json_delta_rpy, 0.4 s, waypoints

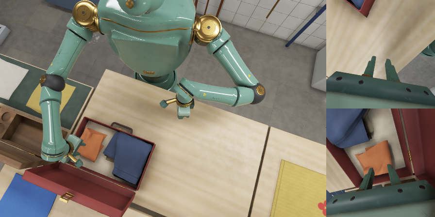R 594 -248 102, -11 5 -99, 92 -37 -12, 38. L 377 188 156, 17 0 -99, -97 -17 -16, 28. Base. Camera 637 142 1060, -29 -4 -96, -14 99 0

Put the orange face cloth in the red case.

{"right": {"position": {"x": -41.4, "y": 15.3, "z": 26.1}, "rotation": {"roll": -2.1, "pitch": -6.2, "yaw": -17.4}}, "left": {"position": {"x": -0.1, "y": 0.2, "z": 0.1}}, "base": {"forward": 0.1, "left": 0.1, "turn_left": 0.0}}
